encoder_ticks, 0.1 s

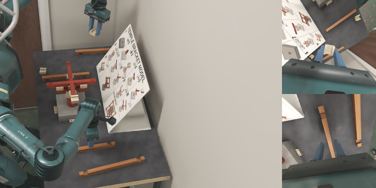R joints 93 58 -102 118 -93 81 59, 397 -235 905, 0 0 -100, 2 -100 0, 34. L joints 103 47 -89 81 -71 103 81, 494 262 1063, -14 -14 -98, -69 73 0, 30. Torso joints 380. Base. Camera 233 -1152 2200, 24 64 -73, 96 -24 11
3108,2708,886,3389,989,2966,2716,34,3215,2581,1036,2966,1236,3225,2965,30,380,0,0,2048

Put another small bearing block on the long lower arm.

3108,2708,886,3390,988,2966,2717,34,3226,2599,1056,3085,1269,3242,2974,24,380,0,0,2048
